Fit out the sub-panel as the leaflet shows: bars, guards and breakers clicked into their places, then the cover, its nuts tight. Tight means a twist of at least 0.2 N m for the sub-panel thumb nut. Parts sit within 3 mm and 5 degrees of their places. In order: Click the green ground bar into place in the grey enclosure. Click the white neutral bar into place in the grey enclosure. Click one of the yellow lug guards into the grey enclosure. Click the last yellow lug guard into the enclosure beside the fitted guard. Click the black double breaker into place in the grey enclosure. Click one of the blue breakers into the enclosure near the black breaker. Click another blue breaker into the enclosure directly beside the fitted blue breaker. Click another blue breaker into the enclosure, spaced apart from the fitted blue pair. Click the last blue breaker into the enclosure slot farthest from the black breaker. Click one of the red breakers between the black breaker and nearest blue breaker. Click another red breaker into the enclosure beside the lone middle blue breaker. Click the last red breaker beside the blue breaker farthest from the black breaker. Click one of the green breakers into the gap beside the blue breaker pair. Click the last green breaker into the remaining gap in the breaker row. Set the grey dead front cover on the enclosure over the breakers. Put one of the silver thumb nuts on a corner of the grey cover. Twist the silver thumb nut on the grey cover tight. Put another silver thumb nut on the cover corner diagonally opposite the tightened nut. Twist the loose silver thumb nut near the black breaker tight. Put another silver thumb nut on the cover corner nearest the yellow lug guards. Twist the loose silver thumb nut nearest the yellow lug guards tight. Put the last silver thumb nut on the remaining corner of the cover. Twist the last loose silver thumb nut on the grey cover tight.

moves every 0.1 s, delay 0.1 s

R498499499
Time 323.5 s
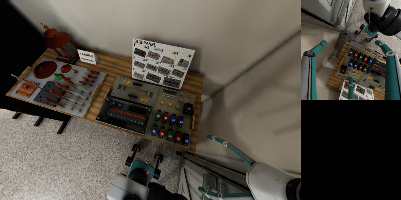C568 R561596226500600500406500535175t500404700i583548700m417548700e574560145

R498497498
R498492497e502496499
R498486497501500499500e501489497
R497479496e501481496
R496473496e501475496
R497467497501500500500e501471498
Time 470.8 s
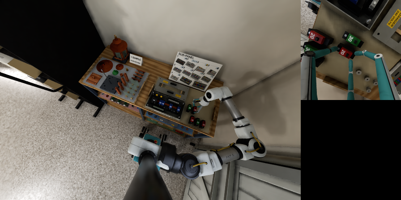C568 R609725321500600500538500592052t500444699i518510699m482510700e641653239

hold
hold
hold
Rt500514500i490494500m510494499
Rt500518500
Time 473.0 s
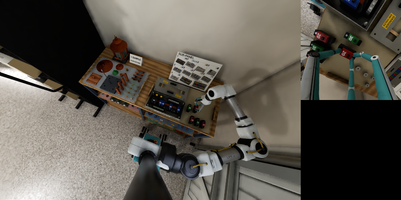C568 R609715321500600500538500592030t500459700i509508700m492508701e641650239

R454459508501500499500e492484527
R440472511
R433482512502500499500
R430490512
R429495512502501499500
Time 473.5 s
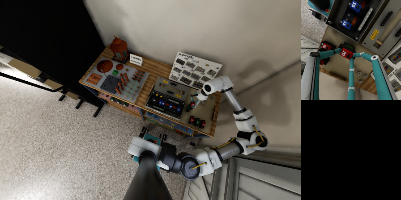C568 R589699325501600502538498592030t500459700i509508700m492508701e636643254

R428497512
R428498513502501499500e474494547
R428498513502500500500
R428499513503500500500
R427499512503500500500
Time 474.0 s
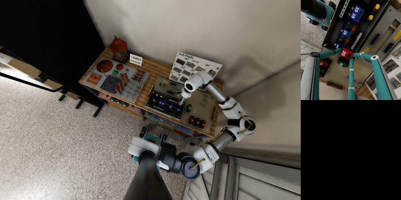C568 R562699330503600504539495592030t500459700i509508700m492508701e625641274

R428499512503500499500
R429501512
R431503512502500499500
R438505511
R447507509502500500500
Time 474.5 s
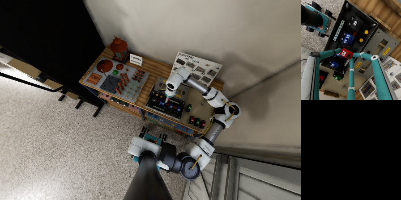C568 R534700336504600507539492592030t500459700i509508700m492508701e607639292

R460510506
R473512504
R484510502
R492505500
hold
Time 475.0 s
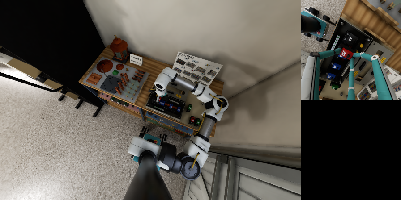C569 R522704338504600508539491592030t500459700i509508700m492508701e600641298

hold
hold
hold
R499503500
R499506501500500499500
R499509501
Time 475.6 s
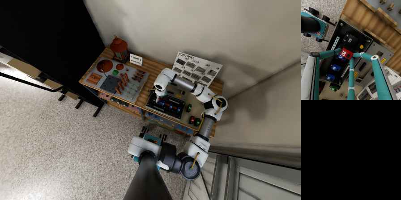C568 R522705338504600509539490592030t500459700i509508700m492508701e600641298

R498510500
R498510499
R498510499
R499510499
R499511499
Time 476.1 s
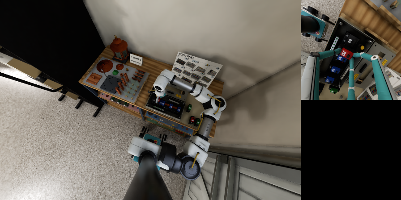C568 R521709338505600508539490592030t500459700i509508700m492508701e599643298

R499511499
R499510499
R499507500
hold
hold
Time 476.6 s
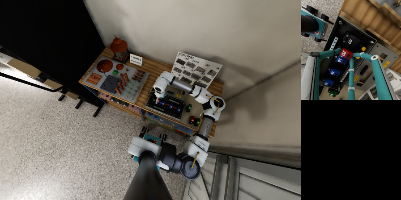C569 R522713338505600509539490592030t500459700i509508700m492508701e600646298

hold
R498499499
hold
R498500499499500500500
R499505501497500501500
R500511503495500502500
R501514504494500502500
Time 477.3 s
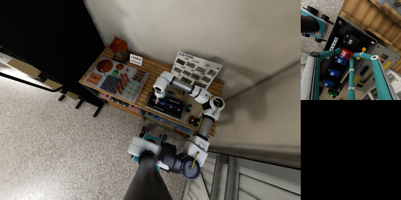C568 R522715338504600506539493592030t500459700i509508700m492508701e600647299

R501514504494500502500
R500513503495500502500
R500512501
R499510500
R499510500500500500500
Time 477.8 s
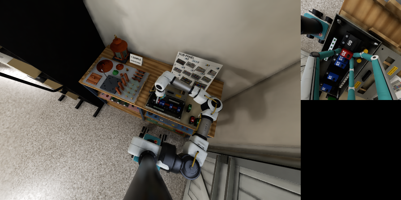C569 R522721339502600500539500592030t500459700i509508700m492508701e599651298

R499510499
R499510499t500504499i499495499m500495498
R499510499t500507498i498492498m500492497
R499512499t500511497i497489497m501489496
R499512499t500515497i496486498m502486496
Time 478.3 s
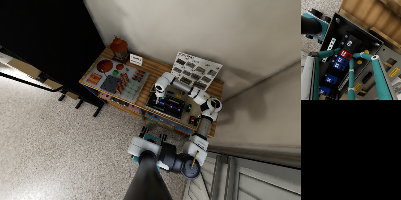C568 R522723340501600500539499592031t500457699i508507699m491507699e599653299

R499512499t500520497i496484498m504484496
Rt500523497i496481498m506481496
hold
R499507498
R499502497t500507501i500497501m503497501
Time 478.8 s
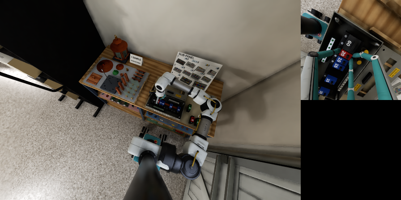C568 R522724341501600500539499592030t500457699i508506699m491506699e599653299

R498498497t500511501i500496501m504496501
R498495497t500516500i500494500m506494500
R498495498t500520499i499490499m507491499
Rt500523497i497486497m508487496
Rt500524495i495482495m508483493
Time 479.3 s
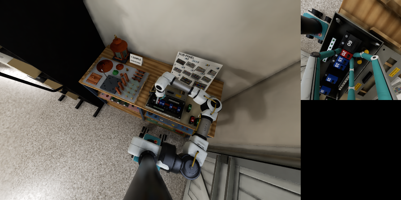C568 R522722339502600500539499592031t500459702i510509701m492509702e599652299

hold
hold
hold
Rt500486500i507504500m493504500
Rt500474499i513507500m487507500
Rt500472500i514508500m486508500
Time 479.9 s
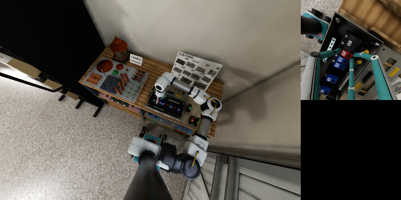C569 R522723339502600500539499592032t500458701i510508701m491508701e599652298

R499499499t500482498
Rt500503499i499498499m501498499
Rt500511499i495495499m504495499
Rt500512500m505495499
hold
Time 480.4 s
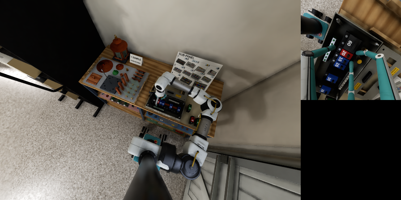C568 R522722339502600500539499592057t500440700i519512700m481512700e599652298

hold
Rt500501500
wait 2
R500488499
R503477497e505486497
R516468490
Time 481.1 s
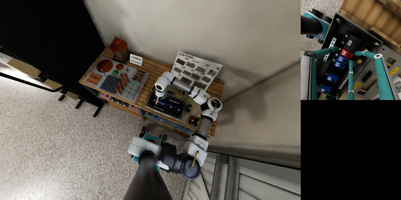C569 R522719339502600500539499592052t500444700i518511700m483511700e600650298

R531467481
R546472473
R557480467
R562487464
R564493463
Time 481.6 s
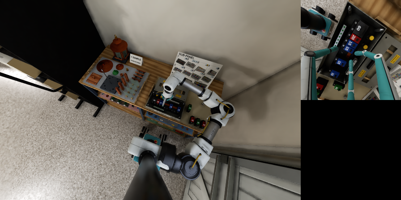C568 R540710330501600501539499592052t500444700i518511700m483511700e616646285

R565496462499500500500
R565498462
R565499462
R565499462499499500500e540501425
R565500462
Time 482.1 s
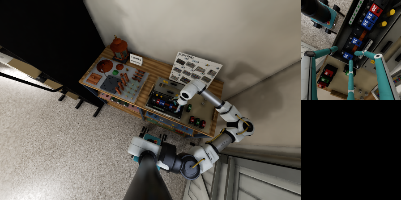C568 R566709315501600500539499592052t500444700i518511700m483511700e634647260

R565500462
R564503462
R563506464
R555511468
R545516473500500500500
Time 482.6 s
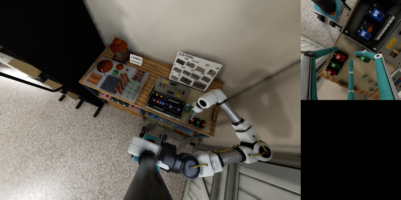C568 R592711302500600500538500592052t500444700i518511700m483511700e643649231

R529520482
R514522490
R505516496
hold
hold
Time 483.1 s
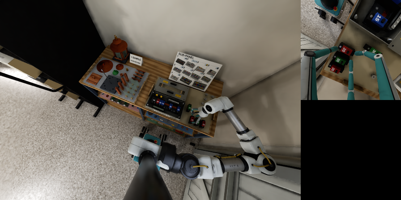C568 R599719297500600500538500593052t500444700i518511700m483511700e644651221

hold
hold
R498503500
R498508500500501500500
R498513500
R498515500
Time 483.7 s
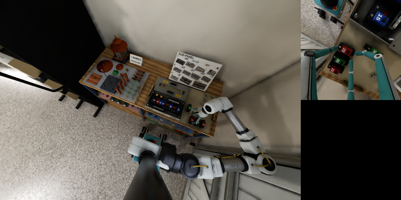C568 R599720298500600500538500592052t500444700i518511700m483511700e644651221

R498514500
R498511499
R498507499
R498504498
hold
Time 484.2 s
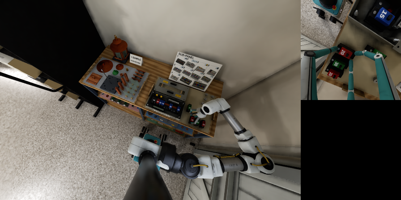C568 R599725297500600500539500592052t500444700i518511700m483511700e644653221

hold
hold
R499499500t500514500i490493500m510494500
Rt500518500
Rt500515500
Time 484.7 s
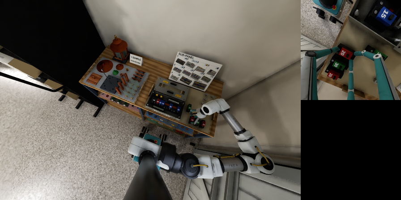C568 R599726297500600500539500592034t500454700i511506700m490507700e644653221

Rt500511499i495497498m503497499
Rt500516498i492495497m505495498
Rt500521497i490493496m506492497
Rt500524497i489489495m508489496
Rt500525496i488485494m509486495
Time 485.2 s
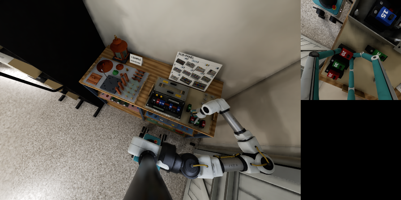C568 R599726297500600500539500592031t500459700i508509700m491508701e644653221

Rt500526495i488481493m511482493
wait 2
R499492499
R499484499
R498472499
R498463499e499488502
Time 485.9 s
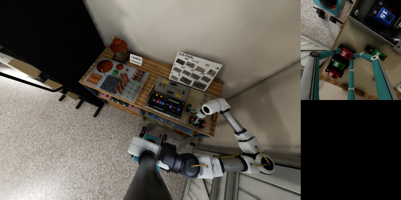C568 R599723297500600500539500592030t500459700i508508700m491508700e644652221

R495452501e500486504
R491445504e499484512
R477449513e497484529
R462458522499500499500
R450471529499499499500
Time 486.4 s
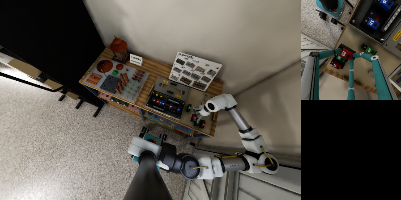C568 R595705300500600501539500592030t500459700i508508700m491508700e643646229

R443482533
R440489535
R439494535500499500500e478493565
R438497535
R439499535501498500500
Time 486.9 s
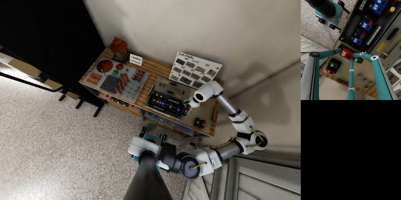C568 R574699313501600499538500593030t500459700i508508700m491508700e635642257

R439501535
R442503534
R448506530501499500500
R456509525
R467512517
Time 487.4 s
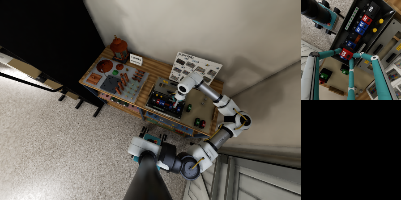C568 R552701326501600499536500593030t500459700i508508700m491508700e622642279

R478513511
R488510506
hold
hold
hold
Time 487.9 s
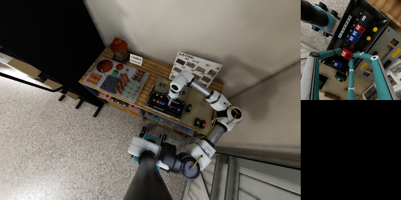C568 R545705330501600500536500593030t500459700i508508700m491508700e618644283

R498499499
hold
R498499499
R498503499
R498507499500499500500
R498512499e501504499
R498516500
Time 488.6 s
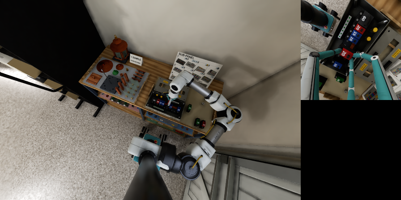C568 R545707330501600500536500593030t500459700i508508700m491508700e618645283

R499518500
R499519499
R500519498
R501518498
R501516498
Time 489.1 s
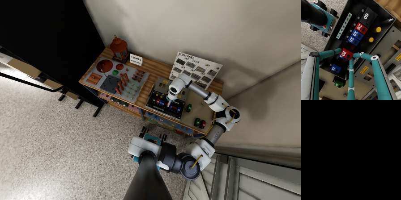C568 R545714329501600500535500594030t500459700i508508700m491508700e619648282

R500515499
R499513499
R499511499
R499510499
R499510499
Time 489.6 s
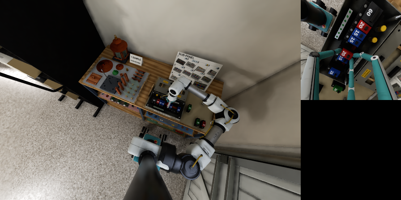C568 R545720329501600500535500594030t500459700i508508700m491508700e619651282

R499510500
R499510500
R498510500
R499512499
R499513499t500505499i500493499m503494499
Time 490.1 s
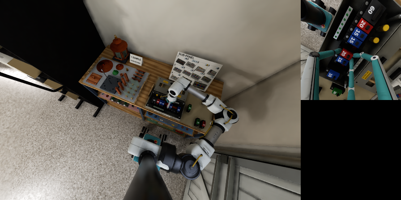C568 R545723330501600500535499594030t500459700i507508700m491508700e619652283

Rt500508499i501489499m504491499
Rt500511498i501486498m506488498
Rt500515498i501483498m507485498
R498507498t500519498i501481498m508483498
R498503497t500521499i501479499m509482498
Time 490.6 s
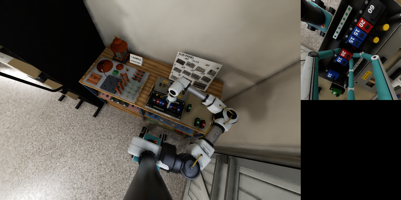C568 R545723331501600500535499594030t500457699i508507699m491506699e619652283

R497499497
R497496497
R497496497
Rt500507498i497498497m501498497
Rt500512496i497498495m498500496
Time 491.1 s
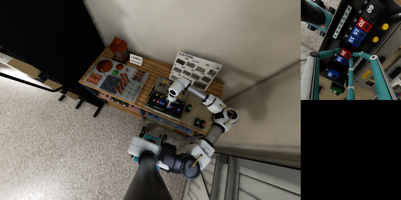C568 R545722330501600500536499593030t500457701i510506702m492506702e619652282

Rt500514496i498498496m495500497
Rt500517496i497492495m498495496
Rt500520496i496487495m502490496
Rt500497499i504496497m495496497
Rt500485499i510499498m492498498
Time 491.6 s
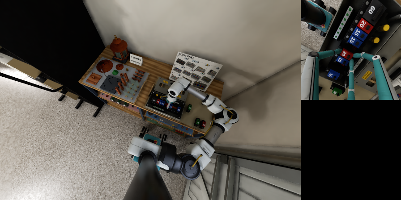C569 R545723329501600500535499594033t500459699i509510698m488509698e619652282

Rt500477499i515502499m489501500
Rt500476499i516507502m490505503
Rt500496501i502506503m497506504
Rt500507501i494501502m504502502
Ri492497501m506498500
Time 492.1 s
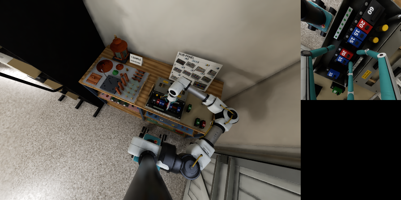C568 R545722329501600500535499594061t500440699i521515699m478514700e619652282

Rt500504501i496496500
Rm502498499
hold
Ri500499500
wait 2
R499490499
R501480498
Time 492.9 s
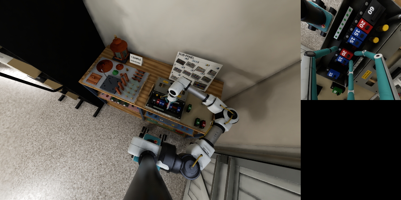C568 R545722329501600500535500594052t500444700i517510700m483511699e619651282

R511470492
R524467485
R539471477
R549478471499501500500
R556486468e536493443
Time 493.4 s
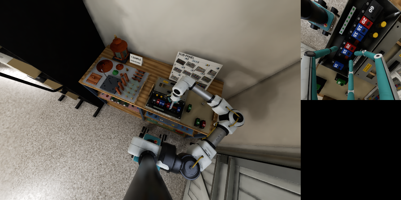C568 R554711325501600501535499594052t500444700i517510700m483511699e627647272

R558491467
R559495466
R559498465
R559499465500501499500
R559499465
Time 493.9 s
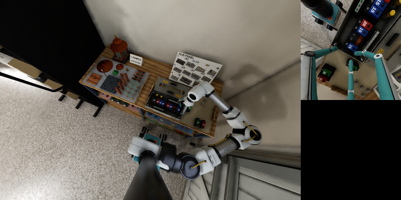C568 R577709312500600500536500593052t500444700i517510700m483511699e640647247

R560499466
R560499466499501500500
R560500466
R559501465
R558503466
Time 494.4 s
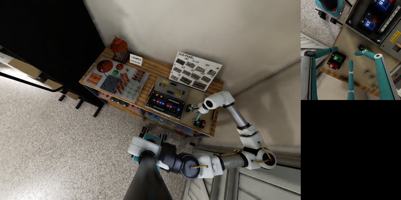C568 R602710299500600500537500593052t500444700i517510700m483511699e644648220

R555506467500501499500
R547512472
R537517478
R523520486
R511520493
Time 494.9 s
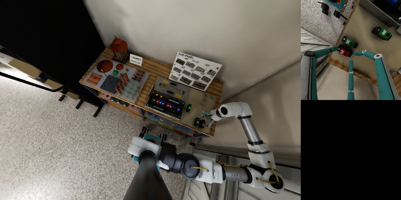C568 R621714289500600500538500592051t500444700i517510700m483511699e643649203

R503514497
R500508499
hold
hold
hold
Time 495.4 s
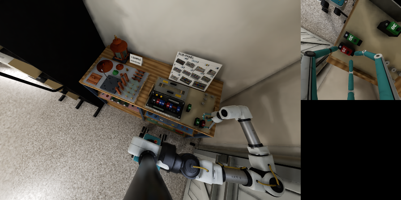C568 R623719288501600500538500592051t500444700i517510700m483511699e642650201

hold
R498502500
R498506500500500501500
R498511500
R499514500
R499513500
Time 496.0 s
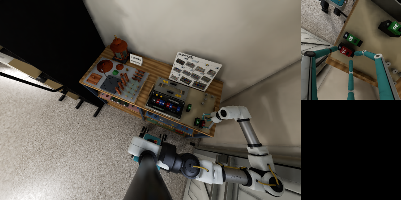C568 R623722288500600500538500592051t500444700i517510700m483511699e642650201

R499511499
R498507499
R498504499
hold
hold
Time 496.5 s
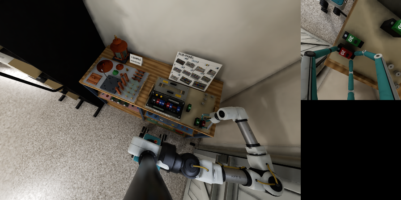C568 R623726288500600500538500592051t500444700i517510700m483511699e642651201

hold
hold
Rt500518500i490494500m510494500
R499499499
hold
Rt500511499i495496499m504496500
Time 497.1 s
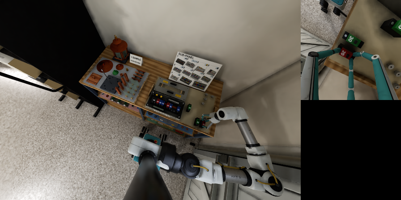C568 R623726288500600500538500592033t500456700i510507701m490507700e642651201

Rt500517498i493493498m506494499
Rt500522497i490491497m508491498
Rt500526495i488488495m510488496
Rt500527495i487485494m511485494
Rt500527495i487481492m511482492
hold
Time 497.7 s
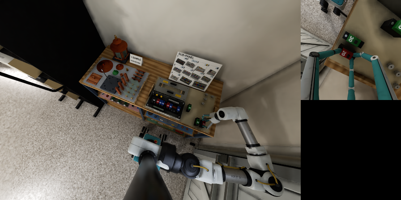C568 R623726288500600500538500592030t500459700i508508701m491508701e643651201

hold
R498491500
R498482500
R498470500
R498459500
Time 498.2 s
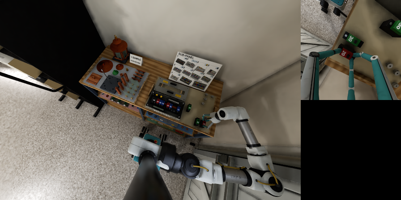C568 R623723287500600500538500592030t500459700i508508701m491507700e642650201

R494448502
R486443507
R471449516
R455461524e505489542
R444475531500500499500
